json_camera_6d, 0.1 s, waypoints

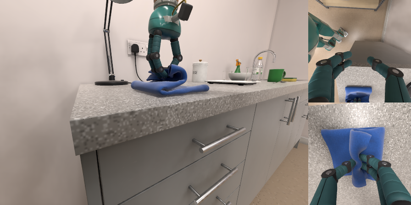R 28 -83 316, 0 97 23, -86 11 -51, 6, tips 0 -17 146, 12 6 147, -12 7 147. L -246 -118 136, 0 98 22, -52 -19 84, 36, tips 0 27 145, 12 -26 146, -12 -26 147. Camera 951, 0 -98 -22
{"right": {"position": [0.028, -0.083, 0.316], "rotation": [0.518, 0.197, -0.832, -0.855, 0.114, -0.505], "gripper": 0.006, "thumb": [0.000, -0.017, 0.146], "index": [0.012, 0.006, 0.147], "middle": [-0.012, 0.007, 0.147]}, "left": {"position": [-0.246, -0.118, 0.136], "rotation": [-0.857, 0.111, -0.504, -0.516, -0.191, 0.835], "gripper": 0.036, "thumb": [0.000, 0.027, 0.145], "index": [0.012, -0.026, 0.146], "middle": [-0.012, -0.026, 0.147]}}

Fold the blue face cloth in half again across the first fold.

{"right": {"position": [0.027, -0.083, 0.316], "rotation": [0.523, 0.196, -0.829, -0.852, 0.115, -0.510], "gripper": 0.052, "thumb": [0.000, -0.036, 0.145], "index": [0.012, 0.036, 0.146], "middle": [-0.012, 0.036, 0.146]}, "left": {"position": [-0.246, -0.118, 0.137], "rotation": [-0.861, 0.106, -0.497, -0.509, -0.191, 0.839], "gripper": 0.036, "thumb": [0.000, 0.027, 0.146], "index": [0.012, -0.026, 0.146], "middle": [-0.012, -0.026, 0.147]}}
